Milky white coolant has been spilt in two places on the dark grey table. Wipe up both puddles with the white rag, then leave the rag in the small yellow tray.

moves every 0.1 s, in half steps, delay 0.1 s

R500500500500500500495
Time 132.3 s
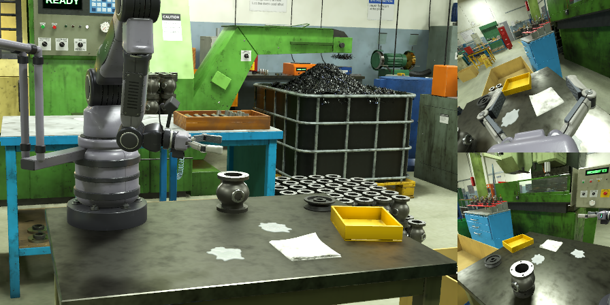C511 R499561596600508503503505400092

R508508501500500503500
R521522503499502508485
R537536505499504514500
R551548506499504517482
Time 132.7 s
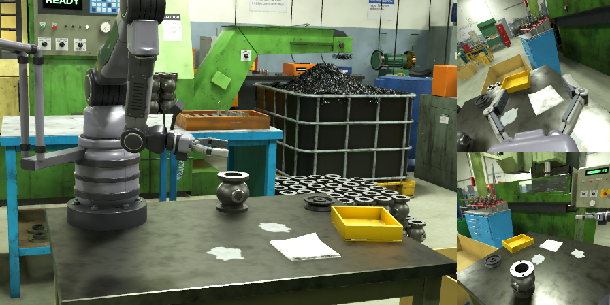C511 R502564596599512502502505400079

R560560508500506521500
R569568508500506524480
R572574509500506527500
R575574509498508528478
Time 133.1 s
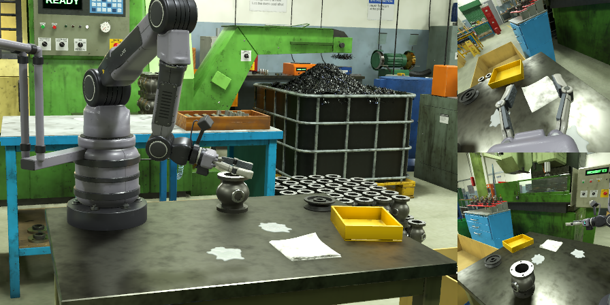C511 R515577598596527499497505400055

R572574509498508528500
R567572510498508531500
R563574508500508530500
R559576506498508525500
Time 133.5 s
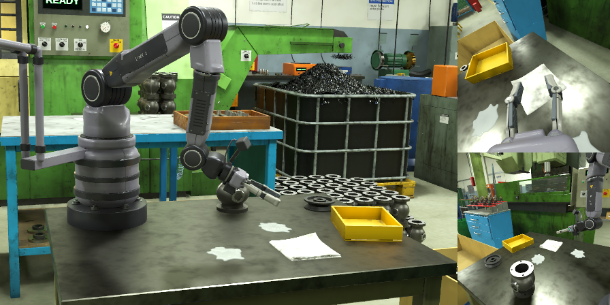C511 R530592600588547493491503400037

R549574504499506520500
R539566505499504517500
R531554505499504514500
R521540503499502511500
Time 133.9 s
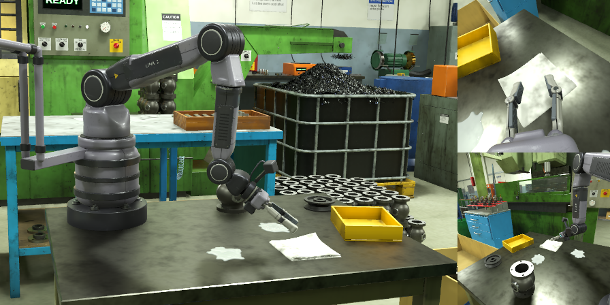C511 R540607601581558490487501401037

R511524501
R504512502500500503500
hold
hold
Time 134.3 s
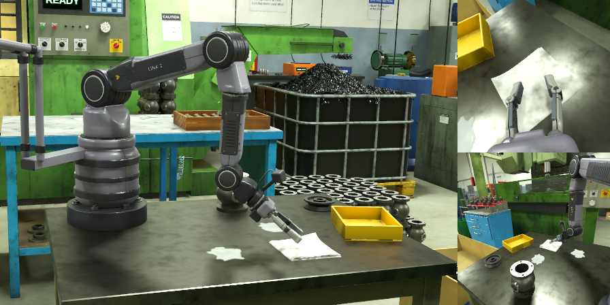C511 R542612602578562489486500401037

hold
R503506500
R510516502500502500500
R511524503
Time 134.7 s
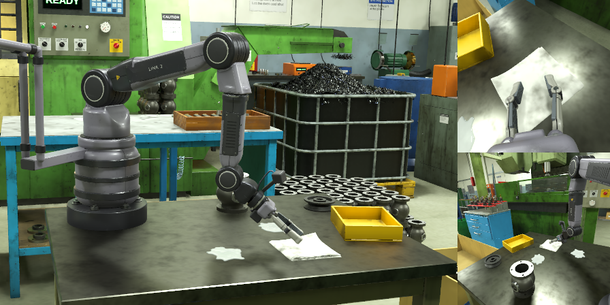C511 R543613602578562489486500401037

R508526503
R506524500
R503518500500500500463
R500512500
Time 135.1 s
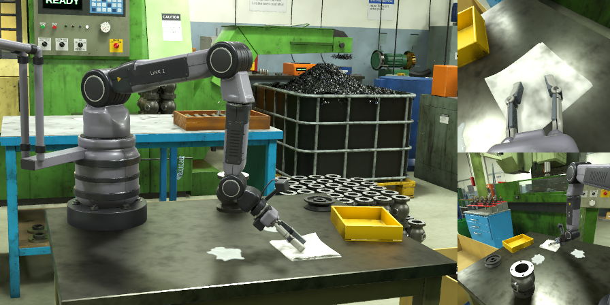C511 R545617602578561488485500401038

R497510500
R496506501
hold
R499506501
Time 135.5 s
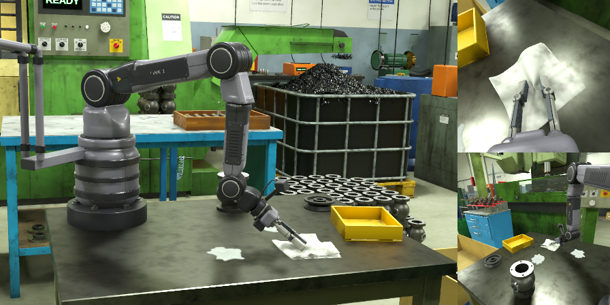C511 R545617602578561488485500401011

R499506501
hold
R499504501
hold
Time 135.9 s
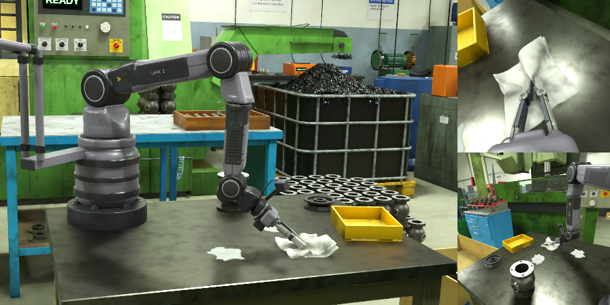C511 R545617602578561488485500401003

hold
hold
R492504499
R471504491501504501500
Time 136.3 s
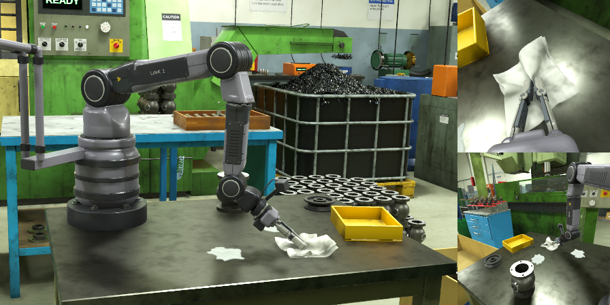C511 R544617602578561488485500401003

R446502481501508504500
R421502471502510506500
R404502465502512506500
R395502463501514504500
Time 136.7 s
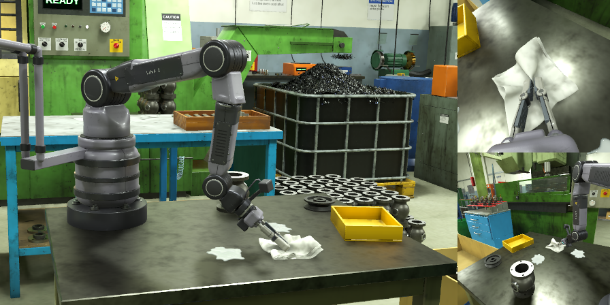C511 R530617596576563484479500402003

R395502463501514504500
R397504463502514506500
R402504464502512506500
R411502472501512504500
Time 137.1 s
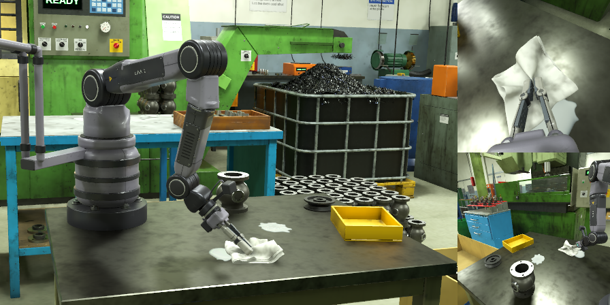C511 R512617589573565478471500404003

R423502483500512503500
R433502503501508501500
R443502526501504501500
R463502549501498501500
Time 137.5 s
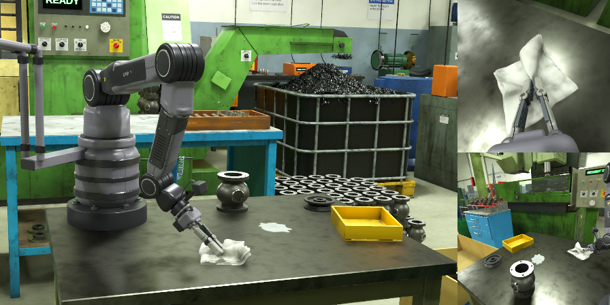C511 R495617588570566473465500407003

R485502561501492501500
R515502562501486501500
R538502549500484500500
R555502526500486500500
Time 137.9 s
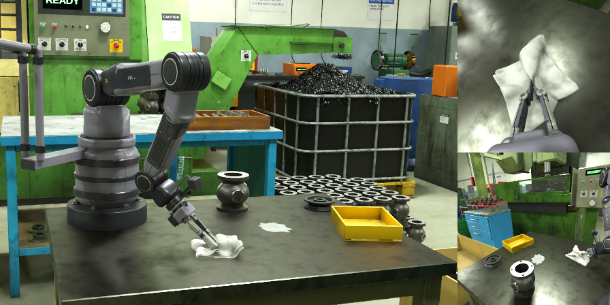C511 R496617598571566478471500404003

R559502501501490501500
R553502472501496501500
R538502450500504500500
R514502437500510500500
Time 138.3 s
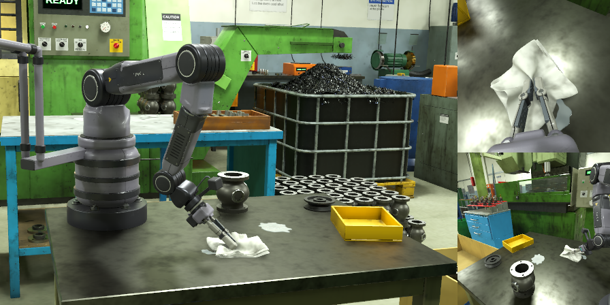C511 R507617595572566482475500403003

R490502437500514500500
R463502447500516500500
R447502461500514500500
R438502488501512501500
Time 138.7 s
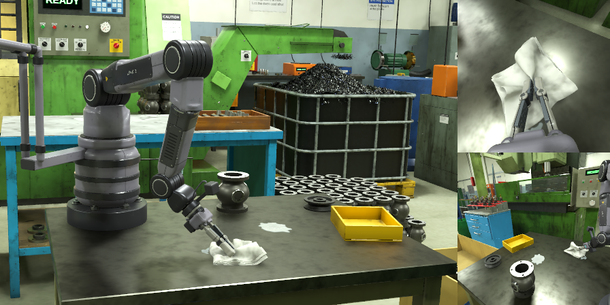C511 R502617585571566475466500406003

R438502515501508501500
R451502541501502501500
R468502558500496500500
R495502566500488500500
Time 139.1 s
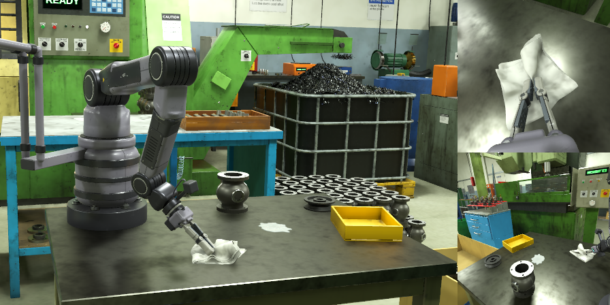C511 R492617591570566473464500407003

R516502566501484501500
R536502556501482501500
R550502541500484500500
R560502516500488500500
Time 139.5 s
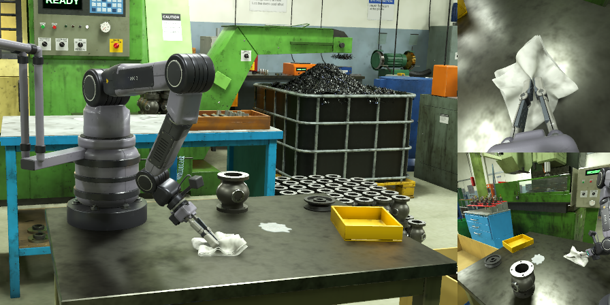C511 R498617602572566481475500403003

R563502492501492501500
R554502468501498501500
R539502447500504500500
R515502436500510500500
